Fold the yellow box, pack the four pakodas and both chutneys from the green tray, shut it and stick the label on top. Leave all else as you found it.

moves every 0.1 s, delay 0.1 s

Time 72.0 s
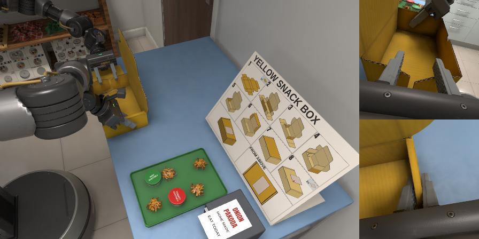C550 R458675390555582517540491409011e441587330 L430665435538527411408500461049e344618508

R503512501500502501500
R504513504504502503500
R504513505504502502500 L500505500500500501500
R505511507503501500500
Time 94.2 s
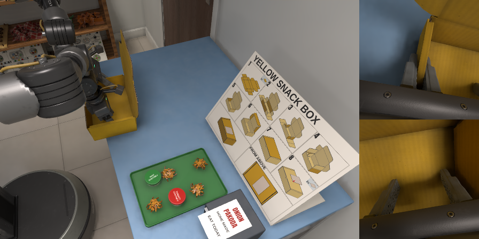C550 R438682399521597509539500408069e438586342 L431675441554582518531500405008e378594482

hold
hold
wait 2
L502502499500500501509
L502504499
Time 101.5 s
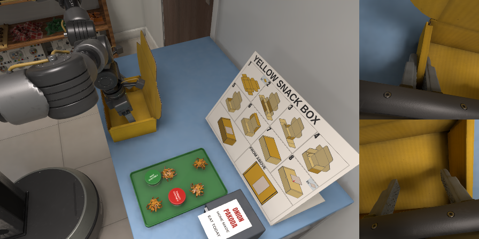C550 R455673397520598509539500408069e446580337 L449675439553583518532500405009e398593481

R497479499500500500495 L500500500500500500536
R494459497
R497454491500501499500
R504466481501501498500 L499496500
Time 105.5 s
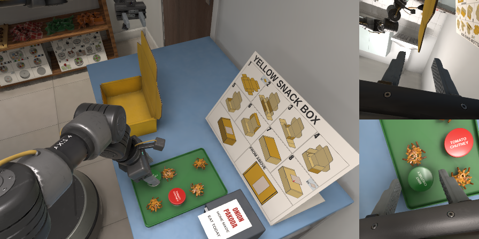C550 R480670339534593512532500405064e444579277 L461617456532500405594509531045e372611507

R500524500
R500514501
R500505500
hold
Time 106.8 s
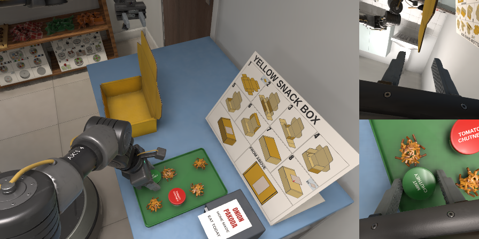C550 R480680339534593512532500405055e445586278 L461617455532500405594509531045e372611507

R499499500500500500497
hold
R500500500500500500497
hold
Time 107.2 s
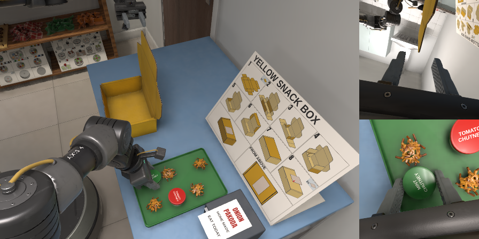C550 R480680339534593512532500405050e445585278 L461617455532500405594509531045e372611507

R500500500500500500497
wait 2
R500495500
R500486500
R499478500
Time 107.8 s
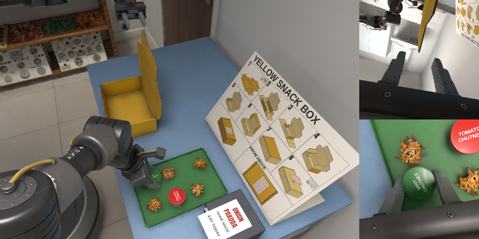C550 R480679339534593512532500405050e445585278 L461617455532500405594509531045e372611507

R499475499
R499479500
hold
R500497500
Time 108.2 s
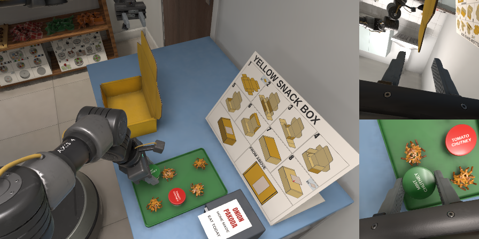C550 R480670339534593512532500405050e444580277 L461617456532500405594509531045e372611507

hold
hold
R493490518
R487481537e509484533
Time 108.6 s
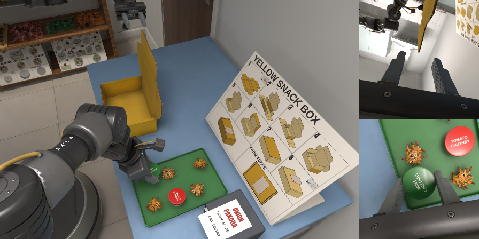C550 R480670339534593512532500405050e444580277 L461617455532500405594509531045e372611507

R484476551500500499500e511479546
R484479553500500499500e509480549
R484484554e508488552
R485491552e506494553
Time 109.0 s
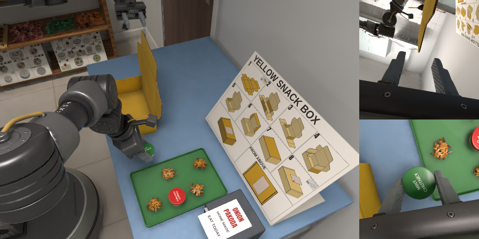C550 R474662356535593512531500405050e448573292 L461617456532500405594509531045e372611507

R486496553e503496556
R486500554500500499500
R485500555
R485499555
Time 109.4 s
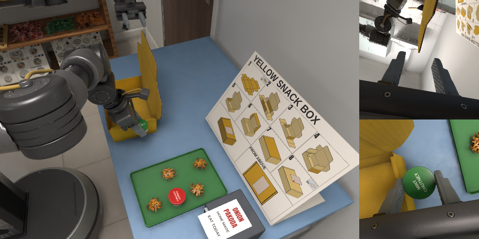C550 R468660380535593512531500405050e449571319 L461617455532500405594509531045e372611507

R485499554
R484501553
R486505549
R489511544
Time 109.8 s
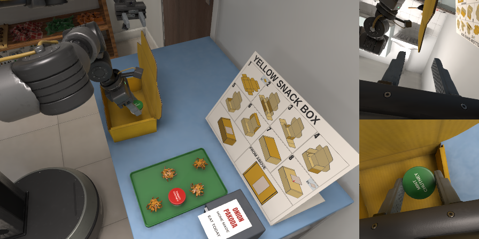C550 R462660398535593512531500405050e446572335 L461617455532500405594509531045e372611507

R494524532
R497537520e494525522 L500500499
R500543508e497527514
R502541502
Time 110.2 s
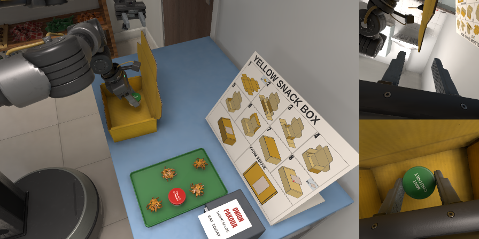C550 R459668412535593512531500405050e442579349 L461617456532500405594509531045e372611507

R502526499
R501511499
hold
hold
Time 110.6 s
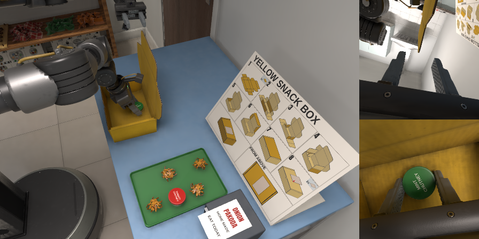C550 R459680413536593512531500405050e441587351 L461617455532500405594509531045e372611507

hold
R500500500500500500510
hold
hold
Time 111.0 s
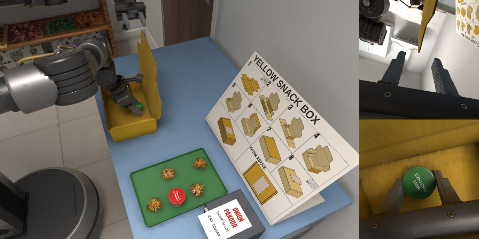C550 R459680413536593512532500405060e441587351 L461617455532500405594509531045e372611507

hold
R499488499
R498468498
R499453494
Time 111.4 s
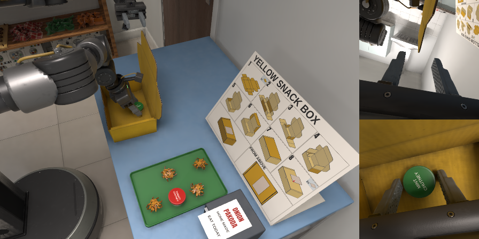C550 R459675412536593512532500405060e442583350 L461617456532500405594509531045e372611507

R500452488
R504465476
R509480463500500501500
R513492453
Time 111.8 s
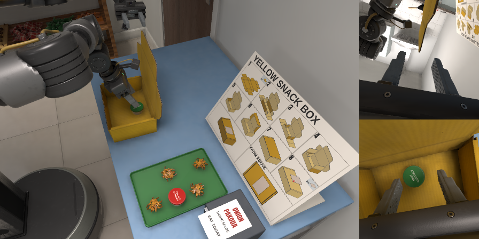C550 R460661406536593512532500405060e443574345 L461617456532500405595509531045e372611507

R516497447
R516499445e509495447
R516500443499500501500e506495446
R515500445
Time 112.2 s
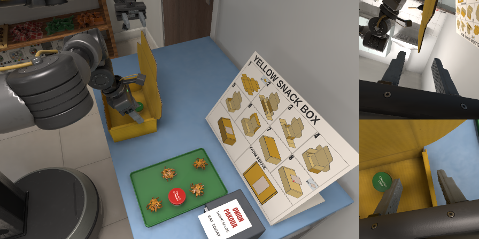C550 R466659386535593512532501405060e448572325 L461617455532500405594509531045e372611507

R516500445
R518500447500501501500
R521501448
R525502449
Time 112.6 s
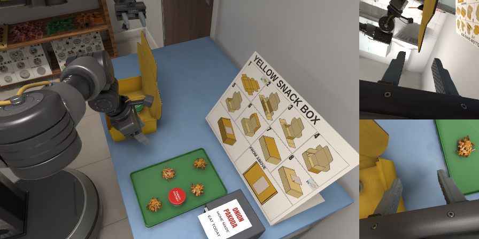C550 R473659365534593512531501405060e449571303 L461617455532500405594509531045e372611507

R528503451e492505456
R530504452e490503458
R530504452
R530504450
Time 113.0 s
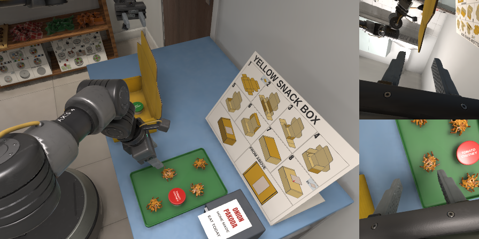C550 R484661345534593512531501405060e446573285 L461617455532500405594509531045e372611507

R530503451
R526508457
R521519466
R513522479
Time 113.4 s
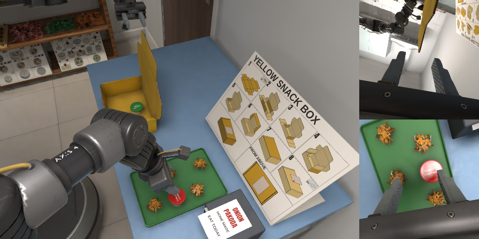C550 R496663328534593512531501405060e442576272 L461617455532500405594509531045e372611507

R506514491
R502504498
hold
hold
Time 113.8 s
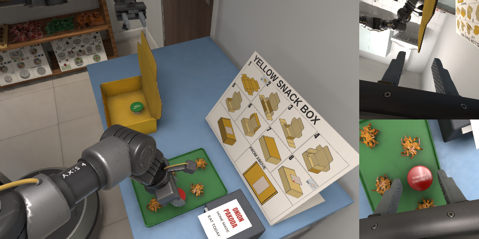C550 R498669324534593511531500405060e442580270 L461617455532500405594509531045e372611507

R499512502
R499524503
R499530502
R500523500e503509505
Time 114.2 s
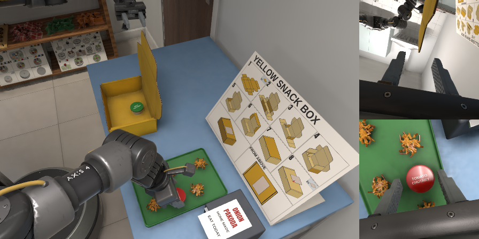C550 R498674324534593511531500405060e442583271 L461617455532500405594509531045e372611507

R500514499e501505502
hold
hold
hold
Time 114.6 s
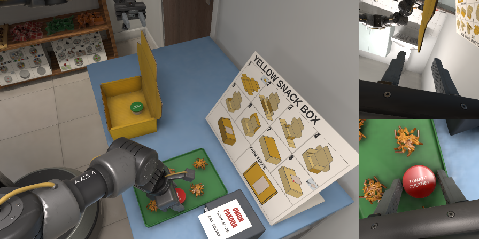C550 R498679324534593511531500405060e443586272 L461617455532500405594509531045e372611507

hold
R500499500500500500497
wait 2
R500500500500500500497
hold
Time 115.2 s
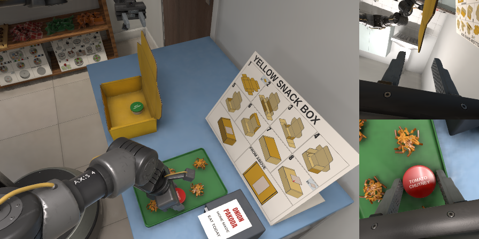C550 R498679324534593511531500405057e443586272 L461617455532500405594509531045e372611506

R500500500500500500497
hold
R500500500500500500497
hold
hold
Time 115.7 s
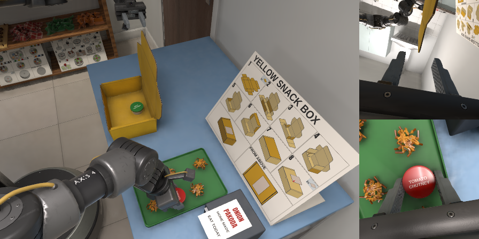C550 R498679324534593511531500405050e443586272 L461617455532500405594509531045e372611506

R499495501
R500486501
R500477501
R499474500
R499479500
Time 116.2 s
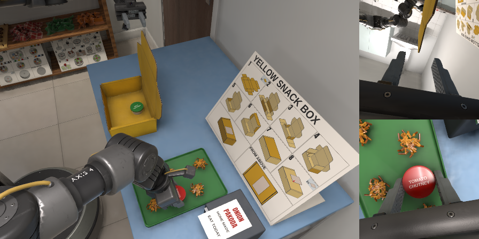C550 R498675325534593512531500405050e442583271 L461617455532500405594509531045e372611506

R499489500
hold
hold
hold
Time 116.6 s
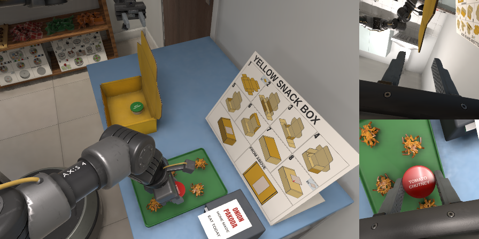C550 R498669325534593511531500405050e442580270 L461617455532500405594509531045e372611506

R488490516
R476482533
R469478545500499499500e507482522
R469483545
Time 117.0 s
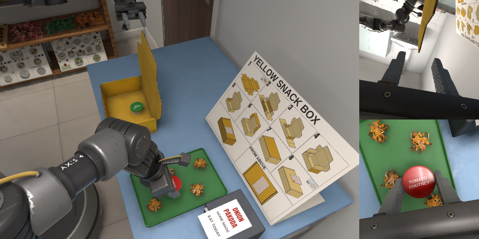C550 R494666330534593512531501405050e443579272 L461617455532500405594509531045e372611506

R469487546
R470491544500500500500
R469493545
R468495546
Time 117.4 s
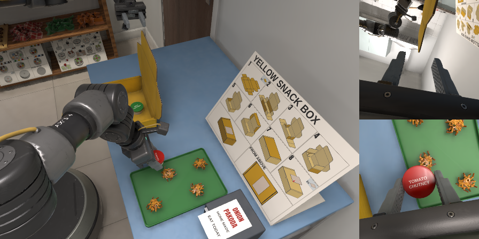C550 R481661348535593512532500405050e446573284 L461617455532500405594509531045e372611507

R469496549500500500500e508493548
R470497551e506493553
R471499550e503494556
R472500549e500497555
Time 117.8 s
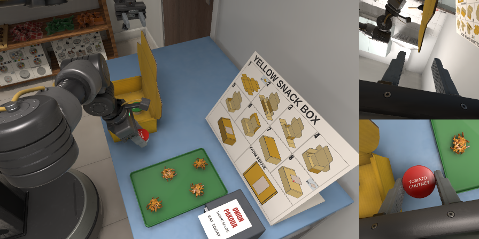C550 R469659366535593512531500405050e449571303 L461617455532500405595509531045e372611507

R472499550e495490558
R471499550e490486560
R470499550e487488559
R471501548
